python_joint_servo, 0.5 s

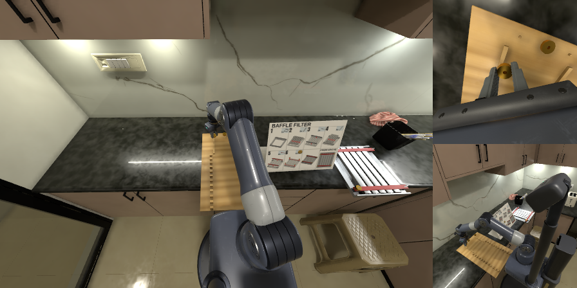R joints -16 70 47 0 63 -21, 659 167 72, 1 0 -100, 60 -80 1, 25. Torso joints 575. Base. Head 0 52. Camera 18 154 786, 62 0 -78, 0 -100 0
arm.servo_j([-0.272, 1.224, 0.814, -0.003, 1.094, -0.375])
arm.gripper.move(0.025)
torso.move(0.575)
base.move(0.000, 0.000, 0.000)
head.move(0.000, 0.899)

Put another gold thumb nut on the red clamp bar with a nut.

arm.servo_j([-0.154, 0.949, 1.343, 0.003, 0.851, -0.533])
arm.gripper.move(0.000)
head.move(-0.001, 0.898)
